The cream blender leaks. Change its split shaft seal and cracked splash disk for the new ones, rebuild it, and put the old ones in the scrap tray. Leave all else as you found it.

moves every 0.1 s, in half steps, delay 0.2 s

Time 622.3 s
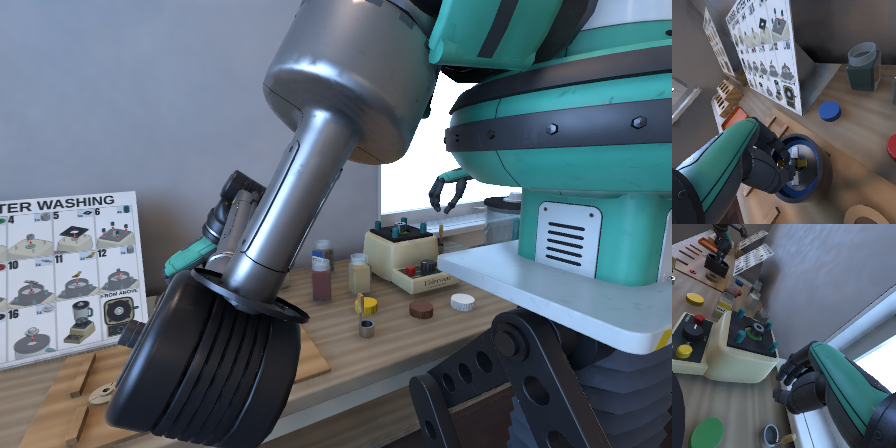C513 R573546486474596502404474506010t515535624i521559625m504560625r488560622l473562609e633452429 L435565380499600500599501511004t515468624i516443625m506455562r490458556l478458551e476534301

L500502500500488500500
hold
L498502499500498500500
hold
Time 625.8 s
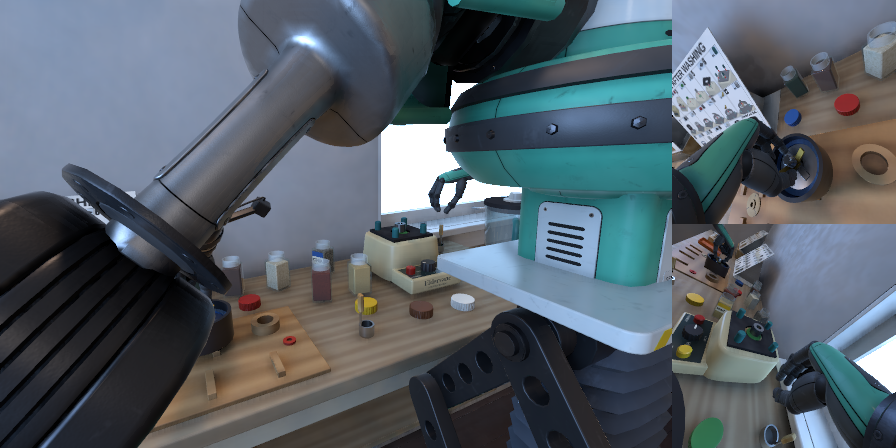C513 R573546486474596502404474506010t515535624i521559625m504560625r488560622l473562609e633452429 L435565380499600499570500429014t515474624i515433625m507456574r490460566l479461559e466514278

L498498499500546500500
L500498500500546500500
L500498500501544498500
L500498500500544500500
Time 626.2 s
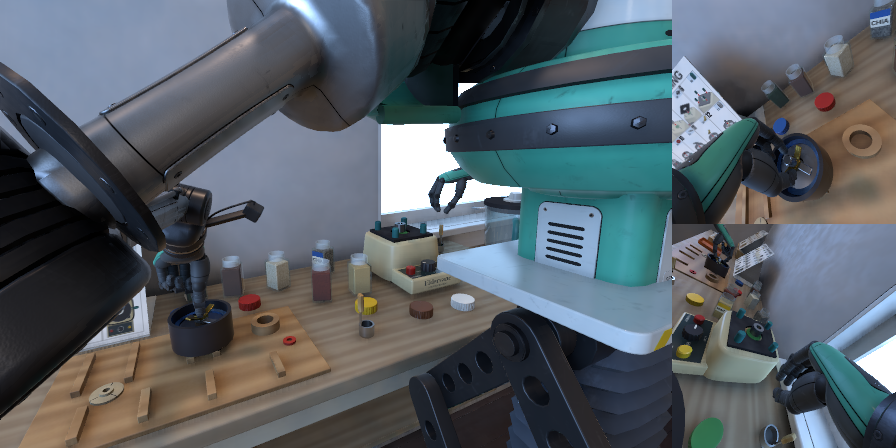C513 R573546486474596502404474506010t515535624i521559625m504560625r488560622l473562609e633452429 L435565380499600499544500410014t515474624i515433625m507456574r490460566l479461559e461506275

L500496500500544500500
L500498500500544500500
L500498500501538498500
L500498500501526498500
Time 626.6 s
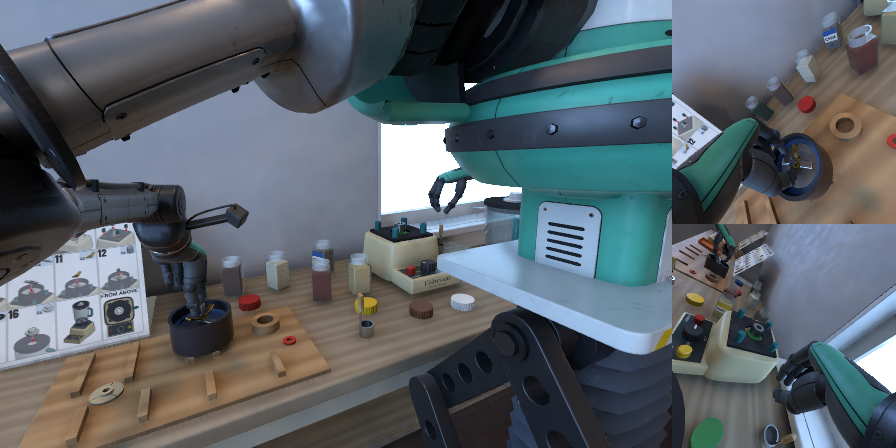C513 R573546486474596502404474506010t515535624i521559625m504560625r488560622l473562609e633452429 L435564380499600500514500401014t515474624i515433625m507456574r490460566l479461559e456498276

L500498500500514500500e488486506
L500500500500506500500e492490504
Le496496502
hold
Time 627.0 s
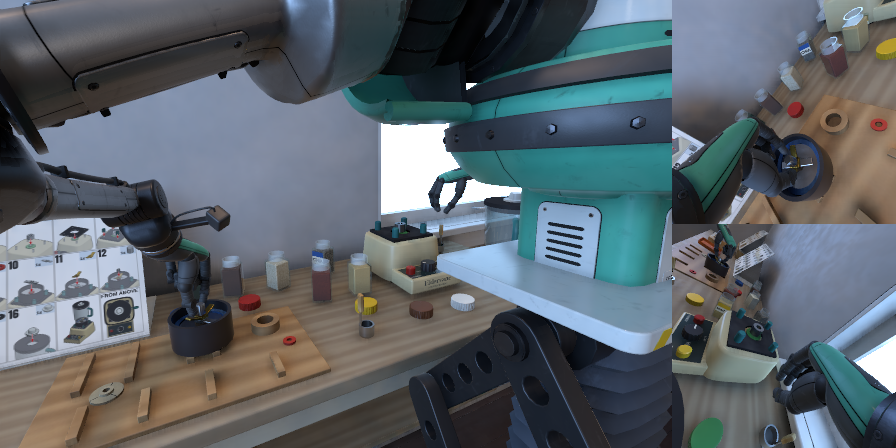C513 R573546486474596502404474506010t515535624i521559625m504560625r488560622l473562609e633453429 L435564380499600500498500400014t515474624i515433625m507456574r490460566l479461559e453495278

hold
Lt500498500i500503500
Lt500495500i500505500
L502500501i500505500
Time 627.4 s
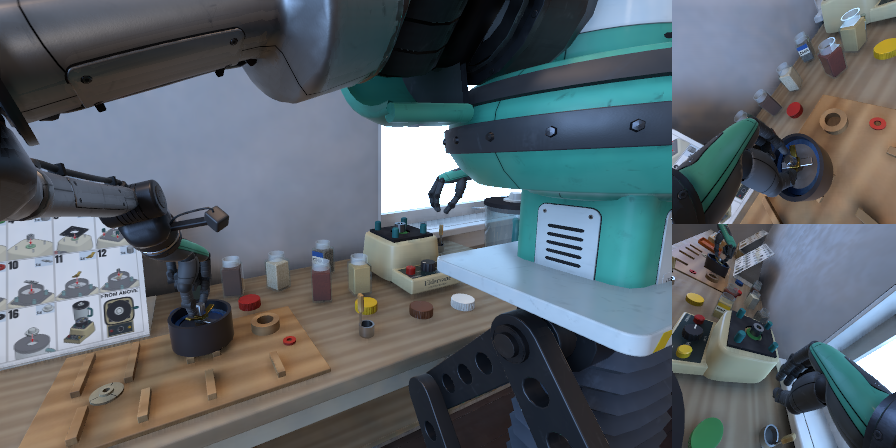C513 R573546486474596502404474506010t515535624i521559625m504560625r488560622l473562609e633452429 L435564380499600500497500400014t515474624i515433625m507456574r490460566l479461559e453495278

Lt500496500i500505500
Lt500496500i500505500
L500498500500496500500t500496500i501506500
L500500500500488500500t500499500i500503499
